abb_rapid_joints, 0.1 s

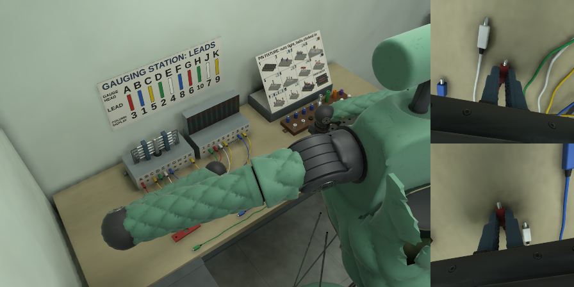R joints 58 42 -95 112 -123 76 -32, 593 -125 22, 0 0 -100, -96 -29 0, 11. L joints 21 77 -63 125 -128 65 -20, 438 423 22, 0 0 -100, 96 29 0, 11. Torso joints 931. Base. Camera -453 634 1332, 68 -17 -72, -29 -96 -5
T_ROB_R: MoveAbsJ [58.3,42.5,-94.6,112.1,-122.8,75.7,-31.8], vmax, fine, tool0;
T_ROB_R: g_MoveTo 10.8;
T_ROB_L: MoveAbsJ [20.5,76.8,-63.4,125.4,-128.0,65.4,-19.9], vmax, fine, tool0;
T_ROB_L: g_MoveTo 10.8;
Set_torso [931.1];
Set_base [0.0,0.0,0.0];

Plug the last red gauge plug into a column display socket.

T_ROB_R: MoveAbsJ [61.5,42.3,-94.1,114.5,-119.8,78.3,-33.0], vmax, fine, tool0;
T_ROB_R: g_MoveTo 0.0;
T_ROB_L: MoveAbsJ [22.4,79.4,-62.0,128.6,-124.5,67.3,-22.1], vmax, fine, tool0;
T_ROB_L: g_MoveTo 0.0;
Set_torso [932.4];
